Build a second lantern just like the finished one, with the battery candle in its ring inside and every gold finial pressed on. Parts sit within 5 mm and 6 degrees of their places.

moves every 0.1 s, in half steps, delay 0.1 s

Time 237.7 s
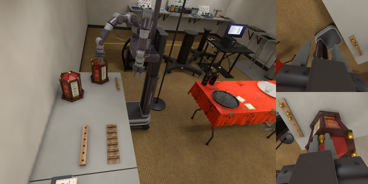C539 R426712612500600500400500490017e463606644 L520694535500600500418500557056e525571559

R498530502
R500526502
R502522502
R502520502
R502518502
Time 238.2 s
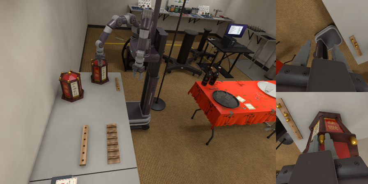C539 R426719611500600500400500490017e462611643 L520694535500600500418500557056e525571559

R503520504
R503520505
hold
hold
hold
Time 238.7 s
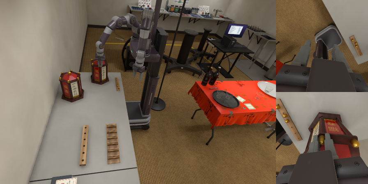C539 R426720611499600500400499490017e461612643 L521694535500600500418499557056e525571559

R503508505
R503502505
R501496504
R501490504
hold
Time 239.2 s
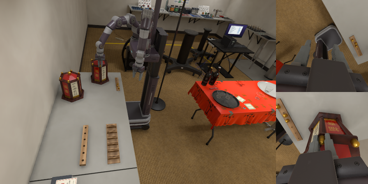C539 R426720611500600500400500490017e462611643 L520694535500600501418500557056e525571559

R503492504
hold
hold
hold
R502500502
R502502502500500500515
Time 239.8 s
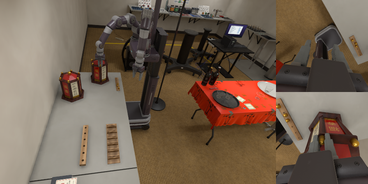C539 R426720611500600500400500490017e462611643 L520694535500600500418500557056e525571559

hold
hold
hold
hold
hold
R502482502
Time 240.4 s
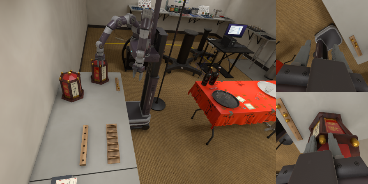C539 R426720611500600500400500490032e462612643 L520694535500600500418500557056e525571559

R508462500
R528456497
R550462494
R580486492
R601514494
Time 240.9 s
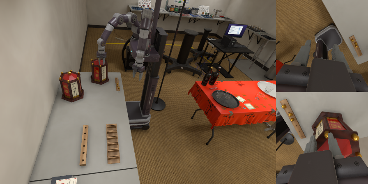C539 R433712610499600500400499490032e469602643 L520694535500600501418500557056e525571559

R600552499
R587584505
R571604510
R563610510e515580473 Le500500498
R561614508
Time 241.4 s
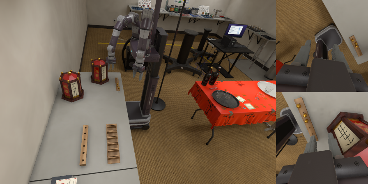C539 R457731610500600501400500490032e476614635 L521694535500600500418500557056e525571559

R561614508
R556608507
R552600506
R540574504
R525548503
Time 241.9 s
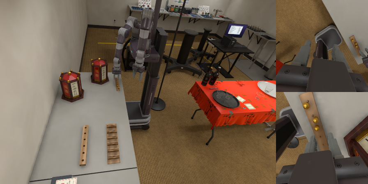C539 R472760611500600501400500490032e482637629 L521694535500600500418500557056e525571559

R513524504
hold
hold
hold
R500516502
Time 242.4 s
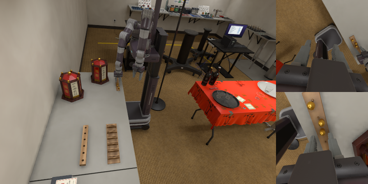C539 R474764612500600500400500490032e483640628 L521694535500600500418500557056e525571559

R498532502
R498534502
R500528502
R500516502
hold
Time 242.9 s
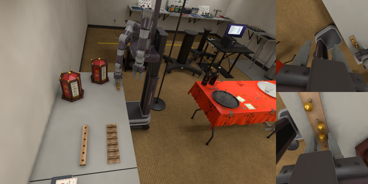C539 R474772612500600500400500490032e482647628 L520694535500600500418500557056e525571559

hold
R502498502500500500468
hold
R500498502
hold
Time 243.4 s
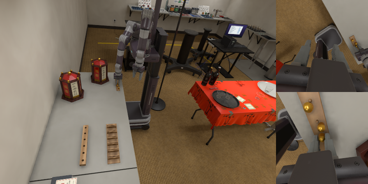C539 R474772612500600500400500490017e482647628 L521694535500600500418500557056e525571559

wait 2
R500482502
R498462502
R495440503
R489422508
R476404513
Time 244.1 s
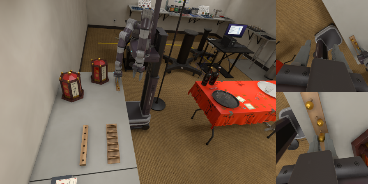C539 R472757613500600499401499490017e481635629 L521694535500600501418500557056e525571559

R463392520
R458388523502502498500
R456386523
R456386523
R454388523
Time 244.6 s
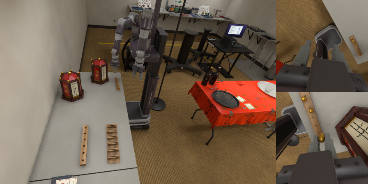C539 R461730617500600499400500491017e477608640 L520694535500600501418500557056e525571559

R446396527
R441408532
R434438536504500499500
R429468534
R444490525
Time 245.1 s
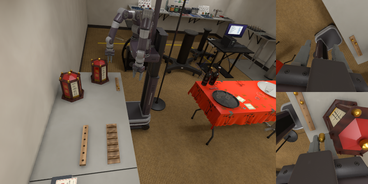C539 R445710625501600500400501491017e472594651 L521694535500600501418499557056e525571559

R465502517
R484504509
hold
R501498504
hold
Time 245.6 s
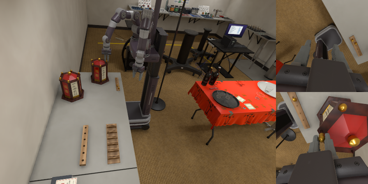C539 R440710627501600501400501491017e470595652 L521694535500600501418500557056e525571559

R501500504
R501514506
R502526508498500502500
R501530506
R501526504
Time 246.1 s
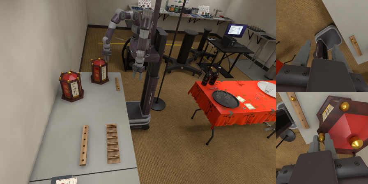C539 R440715628500600501400500491017e468598652 L520694535500600500418500557056e525571559

R501524504
R500520502
R502520502
R503520504
hold
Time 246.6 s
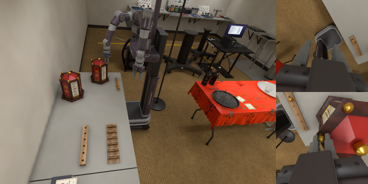C539 R440720628499600500400499491018e467602650 L521694535500600500418499557056e525571559

R501514504
hold
hold
R503506504
R503502504
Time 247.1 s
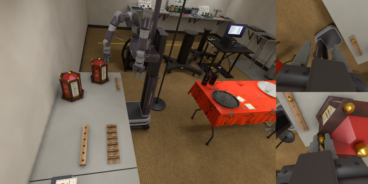C539 R440720628500600500400500491017e467602650 L521694535500600500418500557056e525571559

R501496504
R501490504
hold
hold
hold
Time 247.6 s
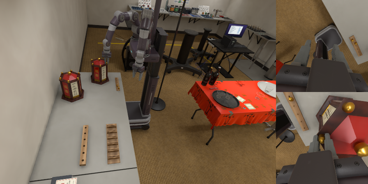C539 R440719628500600500400500491017e467601651 L520694535500600500418500557056e525571559

R502498502
R502502502500500500515
hold
hold
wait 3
R502482502
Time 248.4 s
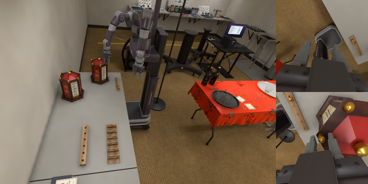C539 R440720628500600500400500491032e467602650 L520694535500600500418500557056e525571559

R506464499
R520456490
R539460480
R560482466
R575512455
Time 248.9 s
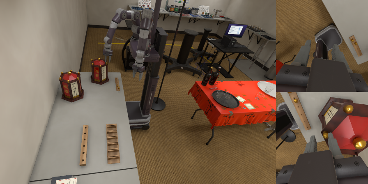C539 R446711625499600500400499491032e474594649 L520694535500600500418500557056e525571559

R569550458
R557582466
R548604472
R542614475
R542618477
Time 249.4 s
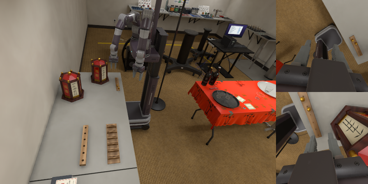C539 R462730614500600501400500491032e478612636 L521694535500600500418500557056e525571559

R544618477
R542612477
R537600480
R527576484
R519550492496500499500
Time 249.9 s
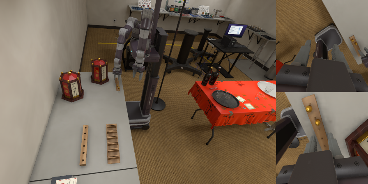C539 R472760608500600502400500491032e483638627 L521694535500600500418500557056e525571559

R510524498
R502508500
hold
hold
hold
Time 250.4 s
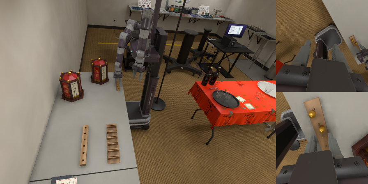C539 R474765607500600500400500491032e483641627 L521694535500600500418500557056e525571559

hold
R501514496
R500528490
R500534492
R500532498
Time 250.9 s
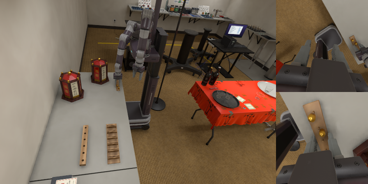C539 R474770605501600500400501491032e483647626 L521694535500600500418500557056e525571559

R500520502
hold
hold
R500498502500500502468
hold
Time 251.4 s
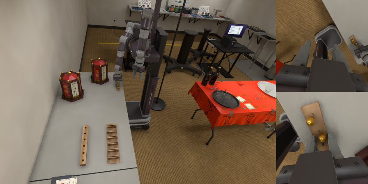C539 R474772605500600500400500491016e484649626 L521694535500600500418500557056e525571559

hold
hold
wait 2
R501482504
R499462504
R492440512
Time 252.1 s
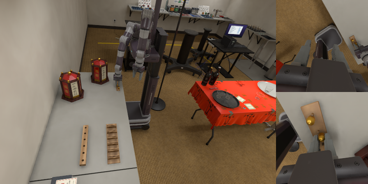C539 R473770605499600500400499491016e484645626 L520694535500600501418500557056e525571559

R484424522
R474410536
R467398547
R466392554
R467392558
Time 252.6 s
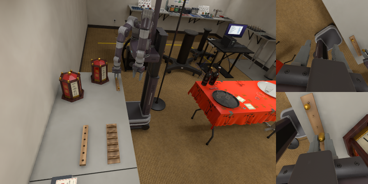C539 R467747613499600499400499491016e478620634 L520694535500600501418500557056e525571559

R465396562
R462400565
R457406570
R452416575
R436432580
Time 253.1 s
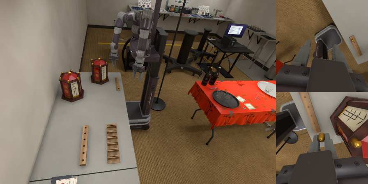C539 R457719630500600499400500491016e474595651 L521694535500600501418499557056e525571559

R422450581
R418470567
R421486546
R440498526
R462502514502500502500
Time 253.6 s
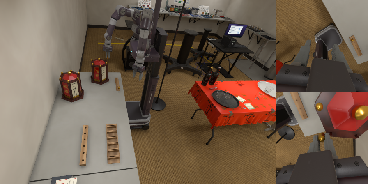C539 R437710646501600500400500491016e466592663 L520694535500600500418500557056e525571559

R481502508
hold
hold
R502498502
R502500502
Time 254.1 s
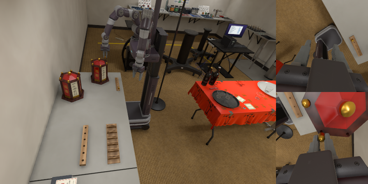C539 R433711647500600501400500491016e465593664 L520694535500600500418500557056e525571559

R502514502
R502526502
R502530502
R503526504
R500522502
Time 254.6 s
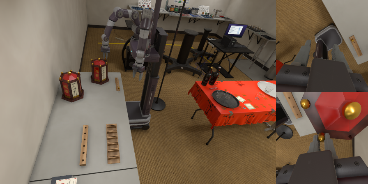C539 R433716647500600501400500491017e462597662 L520694535500600500418500557056e525571559

R503528504
R501526504
R501522506
R503518505
R504518507
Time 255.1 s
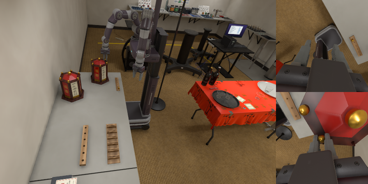C539 R433720647499600500400499491016e461600662 L521694535500600500418499557056e525571559

hold
hold
R504510507
R504504507
R502496508 L498498502
